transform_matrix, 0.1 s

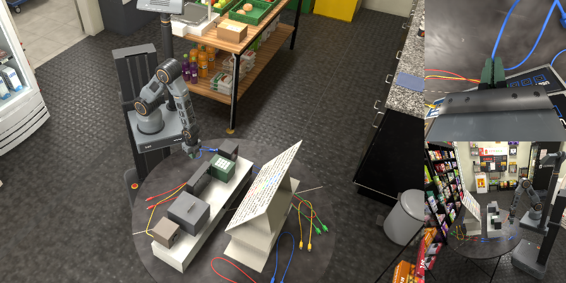R 286 171 101, 0 0 -100, -34 94 0, 3. Base. Camera 1534 -181 1535, -65 25 -72, 34 94 1
matrix: -0.940 -0.340 -0.001 0.286 -0.340 0.940 0.002 0.171 0.000 0.003 -1.000 0.101; gripper: 0.003
base: 0.000 0.000 0.000

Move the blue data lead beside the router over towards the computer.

gripper: 0.000
